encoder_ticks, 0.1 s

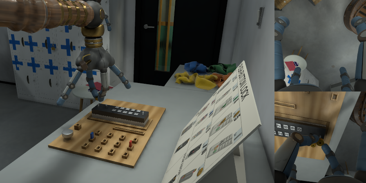R joints 24 82 -94 101 80 -85 -53, 651 15 91, 4 3 -100, -64 76 0, 18, tips 0 -19 178, 138 0 164, 0 19 178, -132 0 168. L joints -20 97 80 118 -101 -95 -10, 489 543 284, 0 0 -100, 0 -100 0, 195, tips 0 110 179, 110 0 179, 0 -110 179, -110 0 179. Torso joints 306. Camera 839 -767 402, -5 94 -34, 100 7 3
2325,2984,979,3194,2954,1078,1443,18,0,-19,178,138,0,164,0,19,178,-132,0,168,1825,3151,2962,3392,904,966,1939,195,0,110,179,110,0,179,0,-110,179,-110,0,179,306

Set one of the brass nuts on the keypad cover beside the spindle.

2326,2981,977,3191,2950,1081,1439,4,0,-17,178,139,0,164,0,17,177,-133,0,168,1825,3151,2962,3392,904,965,1939,195,0,110,179,110,0,179,0,-110,179,-110,0,179,306
